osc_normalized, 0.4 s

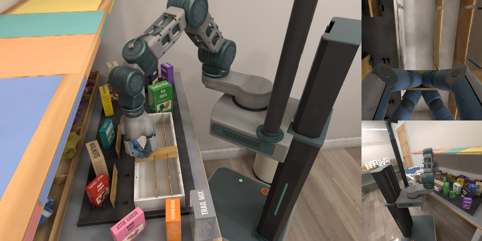R 263 436 112, -7 -3 -100, -99 10 6, 4, tips 0 -12 156, 12 0 156, 0 11 157, -11 0 157. Base. Camera -158 868 704, 42 -66 -62, -85 -53 -1

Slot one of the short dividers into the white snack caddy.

[0.010, 0.006, -0.013, 0.026, -0.016, 0.000, 1.00, 0.000, 0.000, 0.000, 0.000, 0.000, 0.000, 0.000, 0.000, 0.000, 0.000, 0.000, 0.000, 0.000, 0.000, 0.000]
